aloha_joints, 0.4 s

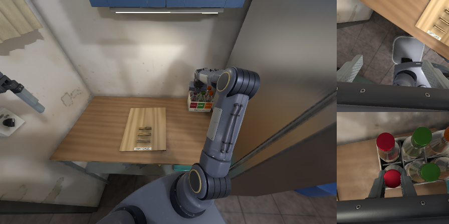R joints 17 30 -10 77 -21 41 15, 567 -501 171, 35 -23 -91, -53 -85 0, 25. L joints -22 11 -9 57 -20 115 5, 404 268 474, 0 0 -100, 0 -100 0, 110. Torso joints 594. Base. Head -25 48. Camera 45 -34 706, 60 -28 -75, -42 -91 0
[-0.384, 0.191, -0.161, 0.999, -0.344, 2.010, 0.085, 1.00, 0.300, 0.520, -0.182, 1.338, -0.372, 0.723, 0.269, 0.22, 0.594, 0.000, 0.000, 0.000, -0.436, 0.839]

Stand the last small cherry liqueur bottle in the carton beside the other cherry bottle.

[-0.384, 0.191, -0.161, 0.999, -0.344, 2.010, 0.085, 1.00, 0.300, 0.518, -0.184, 1.345, -0.374, 0.711, 0.272, 0.41, 0.594, 0.000, 0.000, 0.000, -0.436, 0.839]
